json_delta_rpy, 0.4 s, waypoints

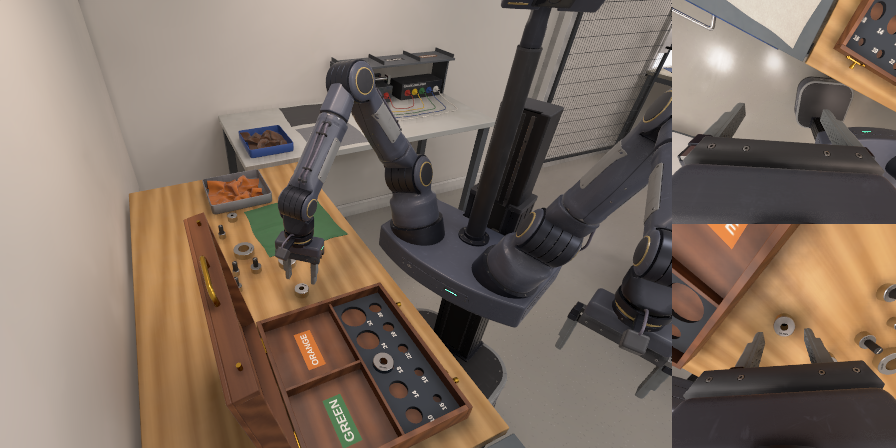R 464 -215 64, 0 1 -100, 50 -87 0, 57. L 346 396 224, 0 0 -100, 0 -100 0, 110. Base. Camera 917 352 772, -57 -56 -60, -71 70 2

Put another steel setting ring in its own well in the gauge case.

{"right": {"position": {"x": 1.2, "y": -1.1, "z": -17.5}, "rotation": {"roll": -0.2, "pitch": -0.1, "yaw": -0.1}}, "left": {"rotation": {"roll": 0.1, "pitch": 0.0, "yaw": 0.0}}, "base": {"forward": 0.1, "left": 0.1, "turn_left": 0.0}}
